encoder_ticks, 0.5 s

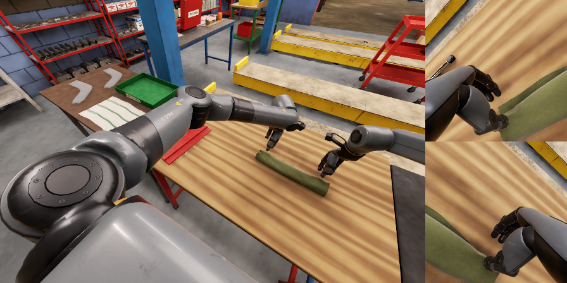R joints 88 44 -119 56 -60 50 -155, 632 -182 51, -48 4 -88, 87 -8 -48, 36, tips 17 20 123, 26 73 124, 6 73 125, -15 73 121. L joints 76 28 -85 64 80 -67 49, 648 49 51, -47 5 -88, -88 7 47, 37, tips 17 -20 124, 26 -74 125, 6 -74 124, -13 -40 66. Torso joints 750. Base. Camera 117 40 621, 55 34 -76, 52 -85 0
3051,2546,697,2690,1365,2620,288,36,17,20,123,26,73,124,6,73,125,-15,73,121,2912,2362,1078,2772,2956,1290,2607,37,17,-20,124,26,-74,125,6,-74,124,-13,-40,66,750,0,0,2048

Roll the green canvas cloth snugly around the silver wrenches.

3195,2691,624,2988,1123,2453,560,37,17,20,123,25,73,124,6,73,125,-15,73,121,2925,2561,1029,3114,2741,1365,2852,37,17,-20,124,25,-73,125,6,-74,124,-13,-41,66,749,0,0,2048
